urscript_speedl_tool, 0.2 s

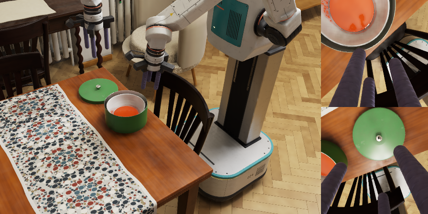R -225 715 1236, 1 100 0, -86 0 52, 75. L -11 780 1099, -11 98 13, -11 -14 98, 39. Camera 937, 3 63 78, 100 -4 0

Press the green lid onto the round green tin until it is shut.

speedl(in_tool([-0.018, 0.019, 0.206, -0.03, 0.01, -0.64]), a=5) # right
rq_move(112) # right
speedl(in_tool([-0.215, -0.083, -0.042, 0.03, -0.02, -0.01]), a=5) # left
rq_move(145) # left
